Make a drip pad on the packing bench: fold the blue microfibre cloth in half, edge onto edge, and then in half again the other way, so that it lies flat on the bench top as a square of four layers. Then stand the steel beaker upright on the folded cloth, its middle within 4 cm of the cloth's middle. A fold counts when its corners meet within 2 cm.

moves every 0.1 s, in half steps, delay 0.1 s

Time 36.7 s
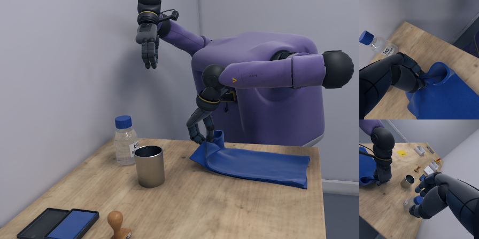C519 R476545523500600500482500402034t517516605i526565606m507565606e478525617 L508602495527595487585470457001t517470606i526454607m507454607e584546470

L495506506i500521487e483494503
Le496502500
hold
hold
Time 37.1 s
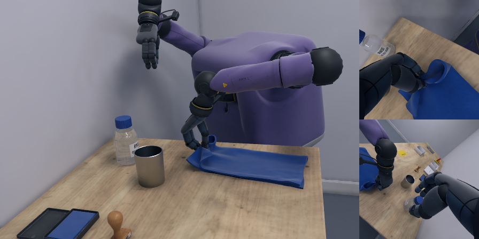C519 R476545523500600501482500402034t517516605i526565606m507565606e478525617 L506605496527595487585469457000t517470606i526454607m507454607e583546470

hold
hold
hold
hold
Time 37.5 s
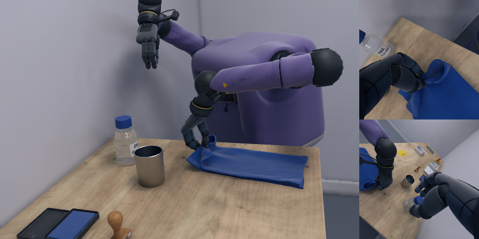C519 R476545523500600500482500402034t517516605i526565606m507565606e478525617 L506604496527595487585470457000t517470606i526454607m507454607e583546470

hold
hold
hold
L501498503498500499500
hold
L501496503
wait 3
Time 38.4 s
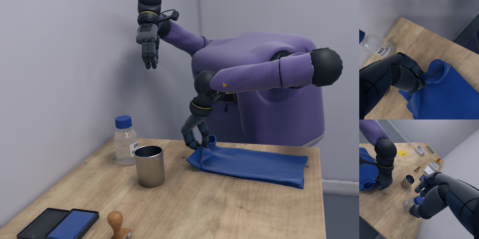C519 R476545523500600500482500402034t517516605i526565606m507565606e478525617 L506604496528595486585469457000t517470606i526454607m507454607e583546470

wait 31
L498496504496498494500t504468484m500512494
L496496505491498487500t502478490i500512492m500505496
L492496507491498482500t500498498i500495499m500491500
L489496508492500483500t500512499i500483500m500483500
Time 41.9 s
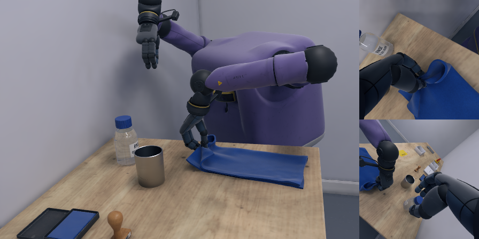C519 R476545523500600500482500402034t517516605i526565606m507565606e478525617 L506604496534593483583462460001t517470606i526453606m507453606e580544471

L489498508t500516500i500482500m500485500
L489500510498500499500t500516500i500486500m500486500
L484500510504500511500t500507500i500494500m500494500
L482498511510500522500i500499500m500499500
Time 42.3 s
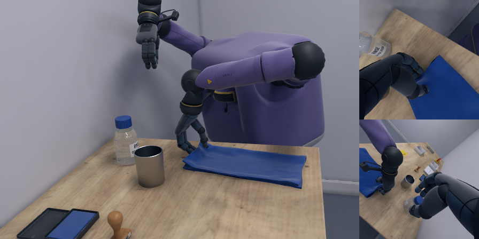C519 R476545523500600500482500402034t517516605i526565606m507565606e478525617 L502605498537591482582459460036t517485605i526434607m507434607e573542472

L479498512513500528500t500499500
L478500514516500532500e523512493
L477502516515500534500e525510494
L478498514515500534500e520510496
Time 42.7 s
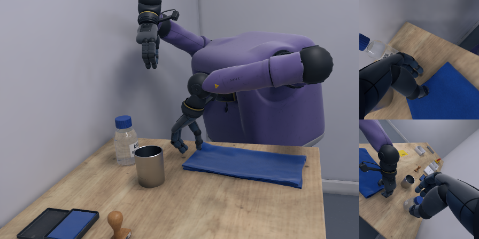C519 R476545523500600500482500402034t517516605i526565606m507565606e478525617 L497605500515599492589483457034t517485605i526435607m507435607e579544471

L478486514516500532500e520510496
L482466511513500528500e521506497
L497438507508500517500
L515416496
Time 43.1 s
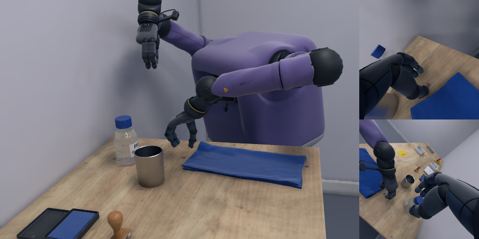C519 R476545523500600500482500402034t517516605i526565606m507565606e478525617 L493599502496600501590504456034t517485605i526435607m507435607e585545470

L550432479
L581464465
L595484458499500497500
L597490457
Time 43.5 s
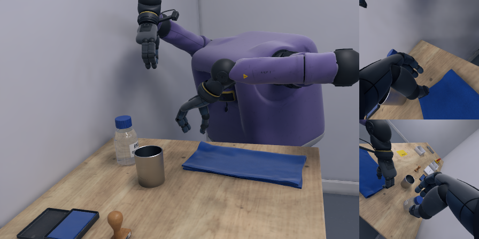C519 R476545523500600501482500402034t517516605i526565606m507565606e478525617 L507589495496600501590504456034t517485605i526435607m507435607e601550470

L596494459
L595494456499500497500
L595494456500502496500
L597494457
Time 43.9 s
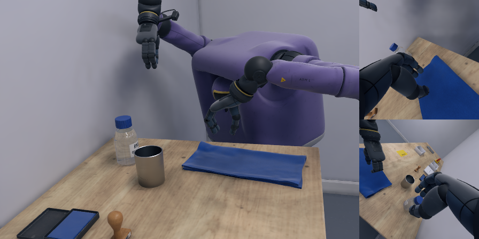C519 R476545523500600500482500402034t517516605i526565606m507565606e478525617 L528588485497600501590503456034t517485605i526435607m507435607e619565474

L595494456497500496500
L596494455497500496500
L596494455e538546531
L595500456500500496500e538538533
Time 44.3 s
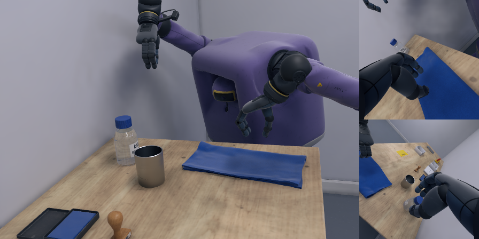C519 R476545523500600500482500402034t517516605i526565606m507565606e478525617 L546588476498600500590502456034t517485605i526435607m507435607e627576479

L592520459e537534535
L582536461e534532536
L565546471499500497500
L544540481
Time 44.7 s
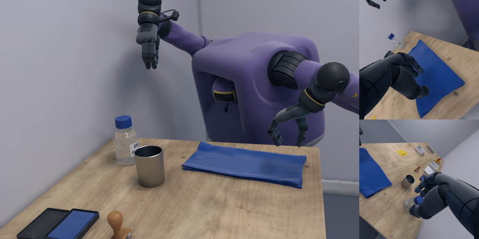C519 R476545523500600500482500402034t517516605i526565606m507565606e478526617 L565595466499600500590501456034t517485605i526435607m507435607e637587489

L524524491
hold
hold
hold
L501506503501500503500
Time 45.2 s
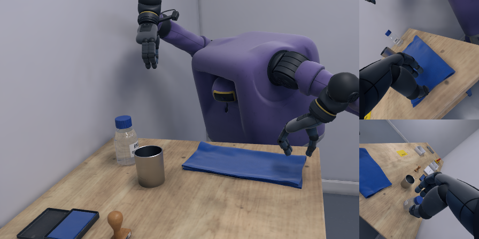C519 R476545523500600500482500402034t517516605i526565606m507565606e478526617 L568598465500600500590500456034t517485605i526435607m507435607e638588491

L499526502503500508500
L499538502506500511500
L500536500505500509500
L501530503504502506500
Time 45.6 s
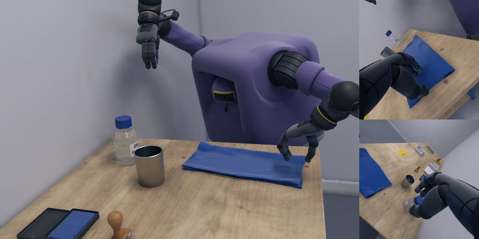C519 R476545523500600500482500402034t517516605i526565606m507565606e478526617 L568604465495600502590505456034t517485605i526435607m507435607e639592493

L501522503
L501512503
L501506503
L501502503
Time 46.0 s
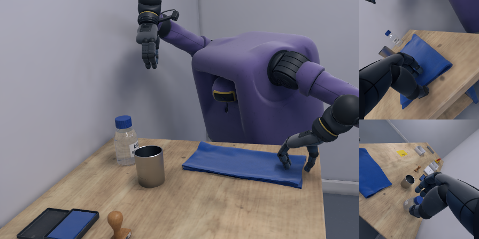C519 R476545523500600500482500402034t517516605i526565606m507565606e478526617 L568609465493600504589508456034t517485605i526435607m507435607e640594495

L501502503
L499502502
hold
L501498503
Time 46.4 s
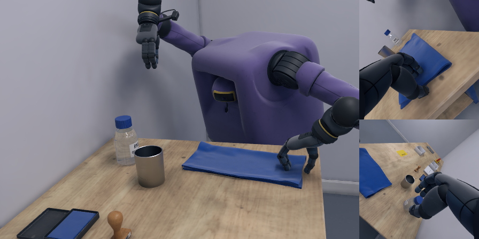C519 R476545523500600500482500402034t517516605i526565606m507565606e478526617 L568610465493600504589508456033t517485605i526435606m507435606e640594495

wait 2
Lt500496500i500505500m500505500
hold
Lt500496500i500505500m500505500
L501500503t500496500i500505500m500505500
Li500505500m500505500
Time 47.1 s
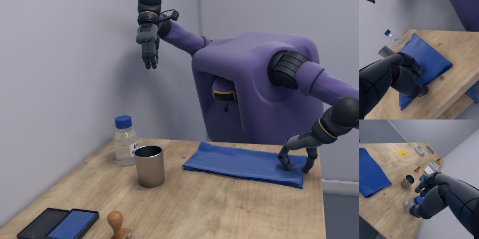C519 R476545523500600500482500402034t517516605i526565606m507565606e478526617 L568610465492600504589509456025t517481605i526440607m507440607e640594496

L501502503t500496500i500505500m500505500
Lt500496500i500505500m500505500
Lt500496500i500505500m500505500
Lt500496500i500505500m500505500
